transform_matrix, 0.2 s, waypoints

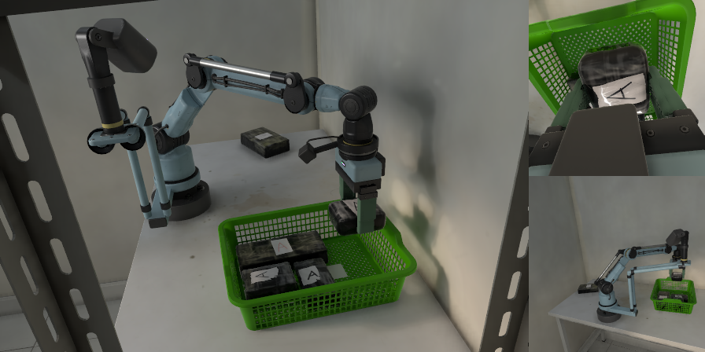R 374 -377 149, 0 0 -100, 8 -100 0, 76. Camera 171 -1023 581, 5 89 -45, 99 -10 -9
matrix: 0.997 0.078 -0.004 0.374 0.078 -0.997 -0.001 -0.377 -0.004 0.001 -1.000 0.149; gripper: 0.076

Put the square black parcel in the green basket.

matrix: 0.998 0.070 0.005 0.375 0.070 -0.998 0.001 -0.376 0.005 -0.001 -1.000 0.124; gripper: 0.066
